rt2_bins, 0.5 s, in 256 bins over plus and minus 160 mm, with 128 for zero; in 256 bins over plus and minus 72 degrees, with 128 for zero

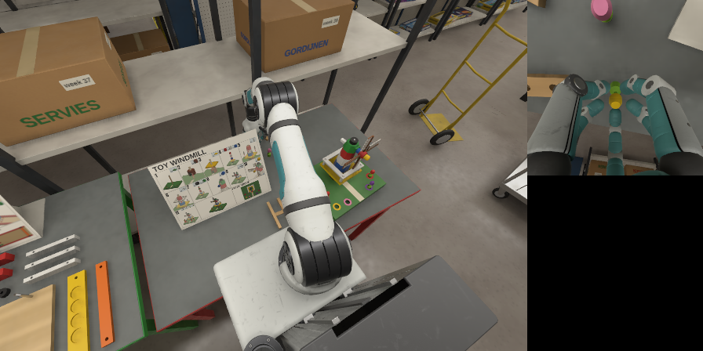R 715 -160 50, -1 0 -100, 62 79 0, 32, tips 0 -24 147, 23 -7 146, 14 20 147, -14 19 147, -23 -7 147. Base. Camera 7 153 888, 49 -25 -83, -46 -89 0

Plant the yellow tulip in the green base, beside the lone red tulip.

0 128 128 126 128 128 128 221 128 133 128 126 129 128 126 126 128 131 125 128 132 129 128 128 128 128
